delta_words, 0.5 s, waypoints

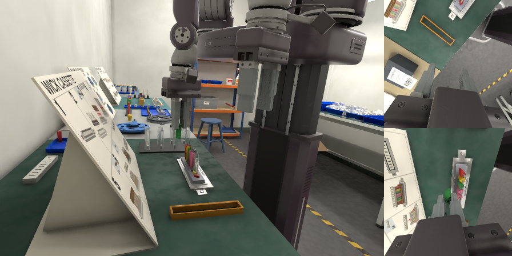R -26 143 613, -1 100 1, 89 1 46, 13. L 119 52 415, 0 100 0, 76 0 65, 50. Base. Camera 284, 2 24 97, 100 -6 0

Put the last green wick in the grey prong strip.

R right 48 down 7 near 41 cw 12 close 3 L right 0 tipaway 0 B500500500
